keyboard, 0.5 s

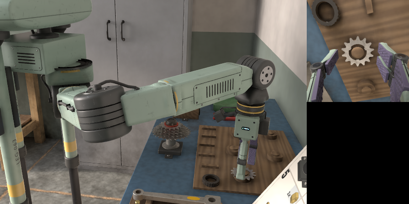R 231 421 695, 0 100 0, 42 0 91, 71. Base. Camera 459, 0 34 94, 100 0 0

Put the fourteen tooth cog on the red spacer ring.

> d1 f6 s1
